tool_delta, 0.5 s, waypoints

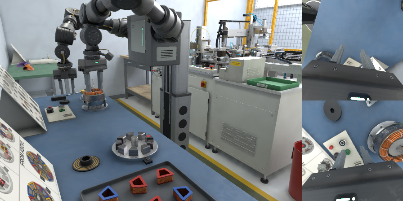R -447 291 1113, 0 100 0, 96 0 27, 44. L -240 215 886, -1 100 -1, -61 -1 -79, 50. Base. Camera 390, 0 30 96, 100 1 0

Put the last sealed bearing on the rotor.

R506458548501500500500 L500500500500500500500 B500500500
